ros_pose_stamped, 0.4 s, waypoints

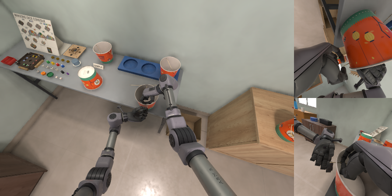R 547 12 905, -35 25 -90, 19 96 20, 0, tips 15 41 109, 21 49 109, 5 45 63, -12 43 56, -28 40 51. L 508 3 921, 33 -78 53, 2 57 82, 5, tips 15 -32 109, 22 -60 109, 5 -44 74, -11 -40 66, -27 -37 59. Base. Head 0 62. Camera 224 0 1596, 47 0 -88, 0 -100 0
right_pose: {position: {x: 0.5468, y: 0.0117, z: 0.9050}, orientation: {x: -0.077, y: -0.972, z: -0.116, w: 0.189}}
right_gripper: {position: 0.0000}
right_thumb: {thumb_x: 0.0146, thumb_y: 0.0412, thumb_z: 0.1085}
right_index: {index_x: 0.0210, index_y: 0.0487, index_z: 0.1093}
right_middle: {middle_x: 0.0050, middle_y: 0.0448, middle_z: 0.0630}
right_ring: {ring_x: -0.0118, ring_y: 0.0430, ring_z: 0.0557}
right_little: {little_x: -0.0277, little_y: 0.0400, little_z: 0.0511}
left_pose: {position: {x: 0.5081, y: 0.0033, z: 0.9206}, orientation: {x: 0.461, y: 0.153, z: 0.068, w: 0.872}}
left_gripper: {position: 0.0051}
left_thumb: {thumb_x: 0.0155, thumb_y: -0.0319, thumb_z: 0.1085}
left_index: {index_x: 0.0221, index_y: -0.0602, index_z: 0.1094}
left_middle: {middle_x: 0.0050, middle_y: -0.0438, middle_z: 0.0742}
left_ring: {ring_x: -0.0113, ring_y: -0.0404, ring_z: 0.0656}
left_little: {little_x: -0.0270, little_y: -0.0374, little_z: 0.0592}
base: {forward: 0.0000, left: 0.0000, turn_left: 0.000}
head: {pan: 0.001, tilt: 1.083}

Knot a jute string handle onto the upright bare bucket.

right_pose: {position: {x: 0.5469, y: 0.0122, z: 0.9051}, orientation: {x: -0.077, y: -0.972, z: -0.116, w: 0.189}}
right_thumb: {thumb_x: 0.0163, thumb_y: 0.0478, thumb_z: 0.1054}
right_index: {index_x: 0.0205, index_y: 0.0429, index_z: 0.1057}
right_middle: {middle_x: 0.0050, middle_y: 0.0449, middle_z: 0.0630}
right_ring: {ring_x: -0.0116, ring_y: 0.0425, ring_z: 0.0559}
right_little: {little_x: -0.0273, little_y: 0.0393, little_z: 0.0516}
left_pose: {position: {x: 0.5158, y: -0.0126, z: 0.9261}, orientation: {x: 0.444, y: 0.152, z: 0.071, w: 0.880}}
left_thumb: {thumb_x: 0.0155, thumb_y: -0.0318, thumb_z: 0.1085}
left_index: {index_x: 0.0220, index_y: -0.0599, index_z: 0.1092}
left_middle: {middle_x: 0.0050, middle_y: -0.0438, middle_z: 0.0743}
left_ring: {ring_x: -0.0116, ring_y: -0.0403, ring_z: 0.0653}
left_little: {little_x: -0.0274, little_y: -0.0380, little_z: 0.0588}
